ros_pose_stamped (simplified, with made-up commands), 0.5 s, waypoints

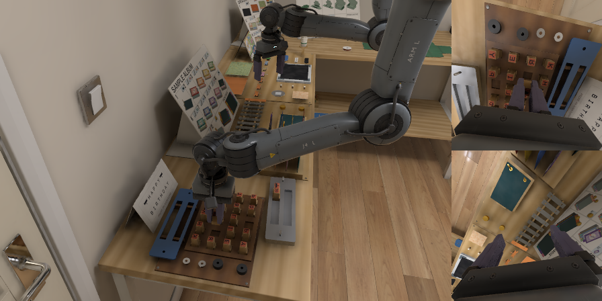R 341 -271 210, 0 0 -100, 71 71 0, 94. L 406 343 76, 0 0 -100, 100 0 0, 15. Base. Camera 238 953 735, 18 -79 -58, -98 -20 -2
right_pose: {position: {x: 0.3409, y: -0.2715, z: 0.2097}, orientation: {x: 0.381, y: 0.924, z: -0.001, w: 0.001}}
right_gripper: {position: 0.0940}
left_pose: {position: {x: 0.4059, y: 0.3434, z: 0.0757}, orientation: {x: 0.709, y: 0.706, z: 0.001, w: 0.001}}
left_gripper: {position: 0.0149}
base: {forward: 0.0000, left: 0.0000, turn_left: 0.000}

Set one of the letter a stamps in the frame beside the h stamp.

right_pose: {position: {x: 0.3405, y: -0.2721, z: 0.2098}, orientation: {x: 0.381, y: 0.924, z: -0.001, w: 0.001}}
left_pose: {position: {x: 0.2773, y: 0.2265, z: 0.0832}, orientation: {x: 0.693, y: 0.721, z: 0.001, w: -0.001}}
left_gripper: {position: 0.0000}
base: {forward: -0.0001, left: 0.0000, turn_left: 0.000}
